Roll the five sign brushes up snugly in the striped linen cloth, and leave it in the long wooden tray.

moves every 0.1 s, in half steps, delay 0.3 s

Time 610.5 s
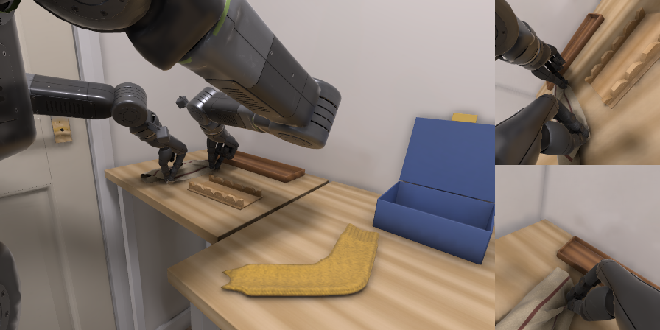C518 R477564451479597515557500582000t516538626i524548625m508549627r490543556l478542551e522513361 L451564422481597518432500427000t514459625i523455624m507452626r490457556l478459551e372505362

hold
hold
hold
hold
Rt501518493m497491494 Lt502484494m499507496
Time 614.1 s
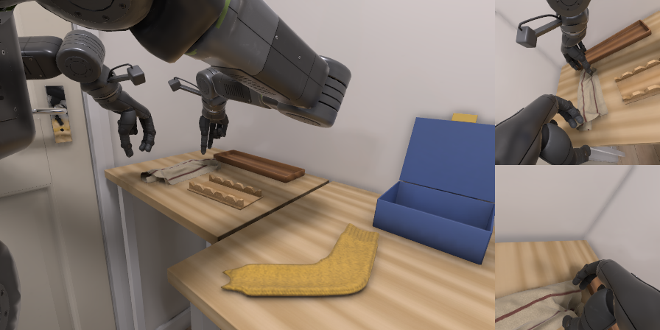C518 R469551450487599500495500600053t515513624i524580625m506581625r490540566l478539559e526505363 L435541407499600502471501404036t515478624i524428625m506428625r490459566l479461560e351498364

R449510480505436489500i500503500 L447470476499450502500e498488503
R462506485505450492500t500497500i500503500m500503500 L458476481499462502500e497476505
R476502490503466495500 L471484486499474502500e496470507
R488500493 Le500478504
R494498494500494500500
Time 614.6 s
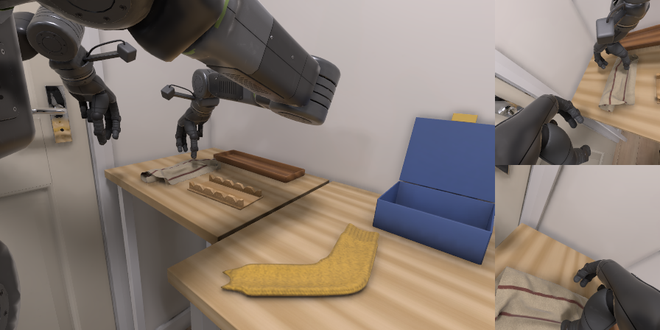C518 R457553446497600499440499580065t515507624i524587625m506586625r490540566l478539559e522505367 L422533400501600501514501401036t515478624i524428625m506428625r490459566l479461560e347496364

hold
L499498497
hold
R498504499
R499512497
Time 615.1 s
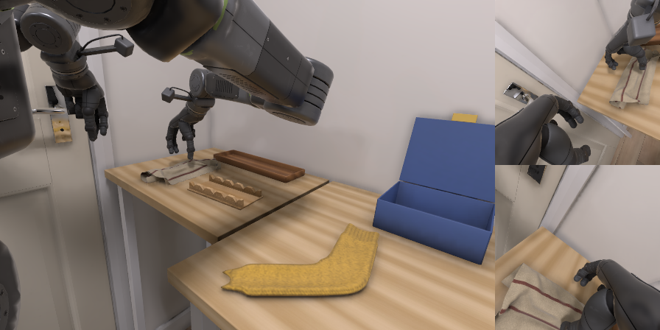C518 R454554444500600500428500570068t515506624i524588625m506588625r490540566l478539559e521505368 L419531399500600500526500403036t515478624i524428625m506428625r490459566l479461560e346492365

R499522497
R501528498501500498500
R498532499
R498530499
R499528497
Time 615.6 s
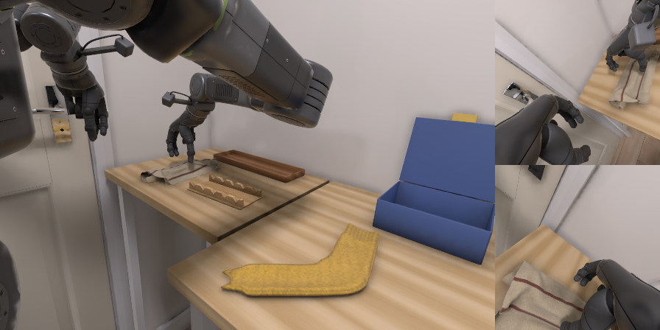C518 R454557444500600500428500570068t515506624i524588625m506588625r490540566l478539559e520506368 L418531399500600500526500403036t515478624i524428625m506428625r490459566l479461560e346492365

R499526497
R498520496
R497516498t500502500i500499500m500498500
R500508496t500505500i500495500m500495500
R503504495
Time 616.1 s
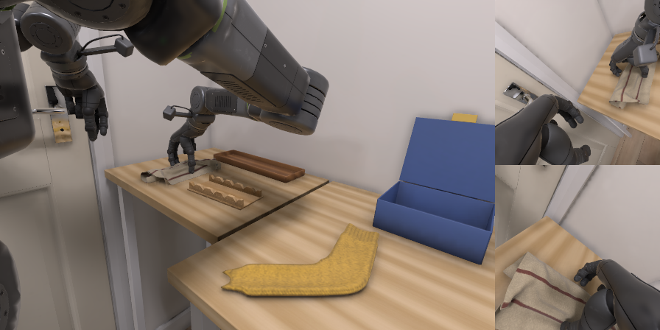C518 R454565445500600500428500570068t515506624i524588625m506588625r490540566l478539559e519509367 L419531399500600500526500403036t515478624i524428625m506428625r490459566l479461560e346492365

R504504493t501506500i500495500m500495500 L498498499
R504504493t501505500i500495500m500495500
R505504492t501505500i500495500m500495500
R505504492t500506500i500495500m500495500
R505504492i500495500m500495500
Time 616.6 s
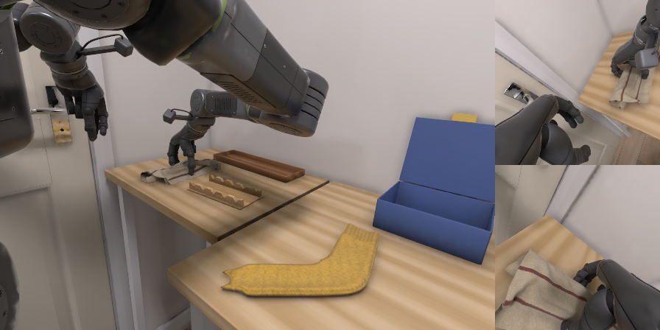C518 R455566444500600500428500570060t515508624i524583625m506583625r490540566l478539559e519510367 L418531399500600500526500403036t515478624i524428625m506428625r490459566l479461560e346492365

R505504492t500505500i500495500m500495500
R505504492t500505500i500495500m500495500
R505504492t500505500i500495500m500495500
R505504492i499494500m500495500
R506504490t500505500m500495500
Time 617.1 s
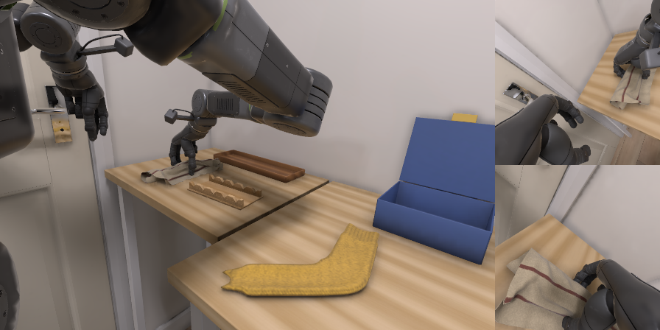C518 R456566443500600500428500570048t515513624i524578626m506576625r490540566l478539559e520510366 L418531399500600500526500403036t515478624i524428625m506428625r490459566l479461560e346492365

R506504490i499494500m500497500
R506504490t500501500i500493499m500499499
R506504490t501505500i500496499m500497499
R506504490t501511499i499494498m500494498r500500498l501500498
R506504490t502516498i499492498m500492498r500500497
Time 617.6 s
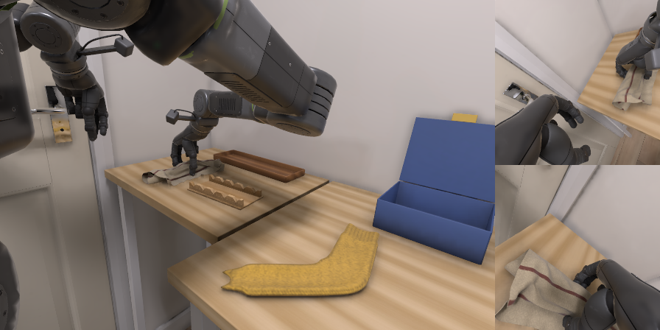C518 R457566442500600501428499570046t514514624i524575626m506574626r490540566l478539559e522509365 L418531399500600500526500403036t515478624i524428625m506428625r490459566l479461560e346492365

R506504490t502516498l501500497
Rr500500497
Rr500500497l500500498
Rl500500498
Rr500500497l500501498
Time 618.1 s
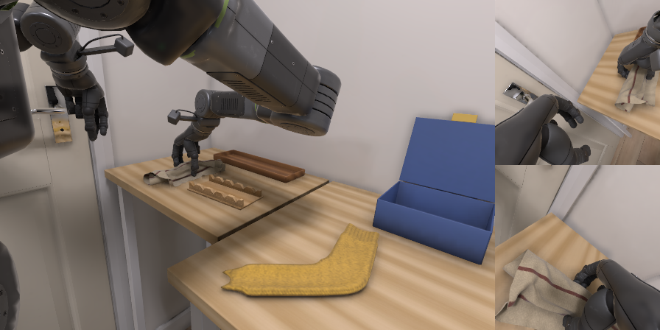C518 R458566441500600501428500570045t515515624i524574625m507574625r490540563l479539557e523509363 L418531399500600500526500403036t515478624i524428625m506428625r490459566l479461560e346492365

Rl500501498
Rr500501497l500501498
Rl500501498
Rr500501498l500501498
Rr500501498
hold
Rr499501499
Rr499501499
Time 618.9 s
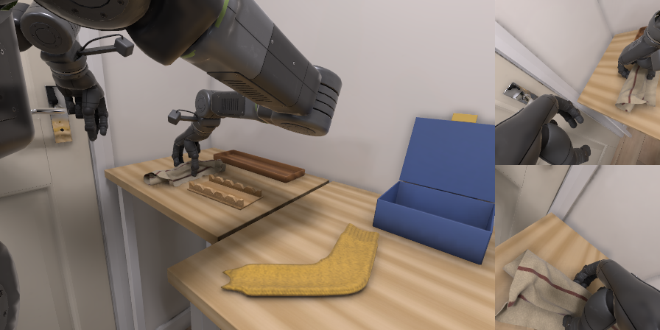C518 R458566441500600501428499570045t515515624i524574625m507574625r490541557l478541552e523509363 L418531399500600500526500403036t515478624i524428625m506428625r490459566l479461560e346492365

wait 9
Rt501515498i499492499
Rt501513498i499493499m499493498
Rt501512499
hold
Rt501511499i499494499m500494499
hold
Rt501510499
hold
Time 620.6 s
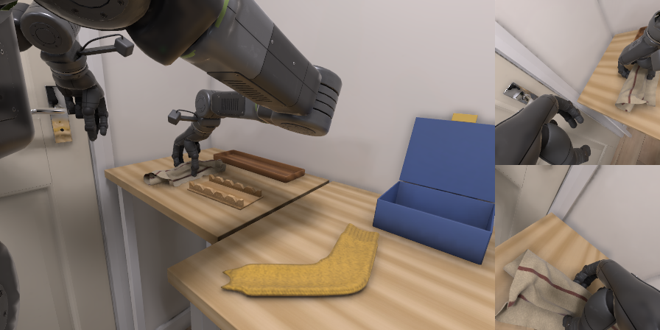C518 R458566441500600501428499570045t514514624i524574625m506573625r490543556l478542551e523509363 L418531399500600500526500403036t515478624i524428625m506428625r490459566l479461560e346492365

Rm500495499
hold
hold
hold
hold
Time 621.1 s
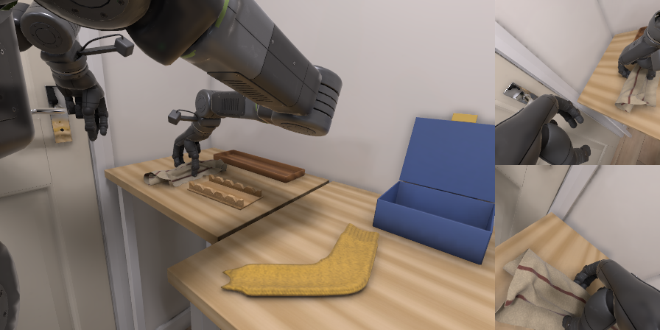C518 R458566441500600501428500570045t515514624i523574625m506573625r490543556l478542551e523509363 L418531399500600500526500403036t515478624i524428625m506428625r490459566l479461560e346492365

hold
hold
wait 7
R503502495504500505500t501512499
R505500492510500511500t501514498i500494499m500494498e522494481
R506498490515500514500i500493499
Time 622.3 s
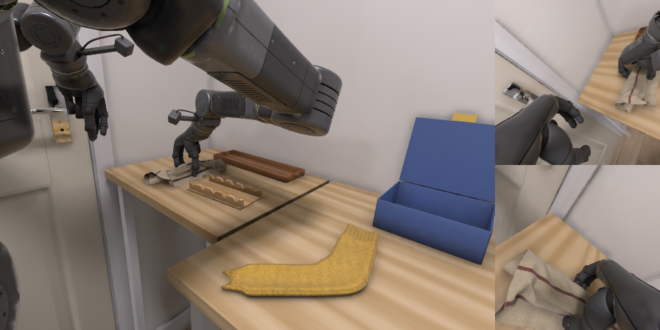C518 R458566441500600501429500570045t515514624i523574625m506573625r490543556l478542551e523509363 L418531399500600500526500403036t515478624i524428625m506428625r490459566l479461560e346492365

R506500490516500515500t501512499m500494499
R506500490515500517500t500507500i500496500m500496500r500500501
R505500492515500517500r500500502l501499501
R505500492515500517500t500506499i500496500m499496499l501499502
R504500493516500515500t500506499i499496500m499496499
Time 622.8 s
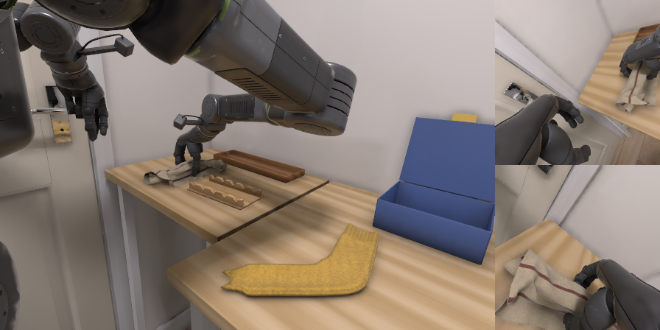C518 R459565440491599510429486569038t515518624i524571625m507571625r490543556l478542551e528508359 L419531399500600500526500403036t515478624i524428625m506428625r490459566l479461560e346492365

R503500492513500513500t501507499i499495499m500495499
R500500496510500511500r500500499l500501499
R498498496t500501500i500498500
Rt500499501
Rt500498501m500500501r500499501l500499501
